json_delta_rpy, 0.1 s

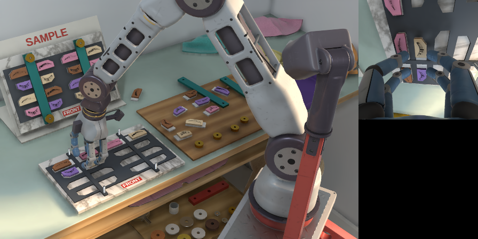R 814 91 54, 17 3 -99, -88 46 -14, 30, tips 18 -23 147, 18 23 147, -18 23 147, -18 -23 147. Base. Camera 94 1056 1051, 34 -73 -59, -89 -46 5

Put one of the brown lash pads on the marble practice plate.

{"arm": {"position": {"x": -2.5, "y": -7.1, "z": 6.4}, "rotation": {"roll": 0.1, "pitch": 0.1, "yaw": -8.1}, "grip": 0.25}}
